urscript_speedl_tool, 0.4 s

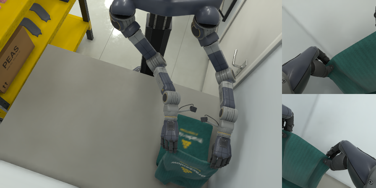R 222 1094 205, 10 80 -59, -17 -57 -80, 0, tips 22 42 124, 22 59 127, 4 55 126, -12 50 121, -28 51 109. L 398 1093 139, -10 82 -57, 24 57 78, 0, tips 19 -43 123, 17 -60 127, 4 -56 125, -12 -49 122, -28 -51 110. Base. Camera 1409, 6 91 40, 100 -6 0

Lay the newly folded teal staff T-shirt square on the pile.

speedl(in_tool([0.006, -0.088, 0.008, -0.03, 0.00, -0.01]), a=5) # right
rq_move(254) # right
set_thumb([0.000, 0.000, 0.000]) # right
set_index([0.000, 0.000, 0.000]) # right
set_middle([0.000, 0.000, 0.000]) # right
set_ring([0.000, 0.000, 0.000]) # right
set_little([0.000, 0.000, 0.000]) # right
speedl(in_tool([-0.003, 0.088, 0.007, 0.03, 0.00, 0.00]), a=5) # left
rq_move(255) # left
set_thumb([0.000, 0.000, 0.000]) # left
set_index([0.000, 0.000, 0.000]) # left
set_middle([0.000, 0.000, 0.000]) # left
set_ring([0.000, 0.000, 0.000]) # left
set_little([0.000, 0.000, 0.000]) # left
set_base([0.000, 0.000, 0.000])
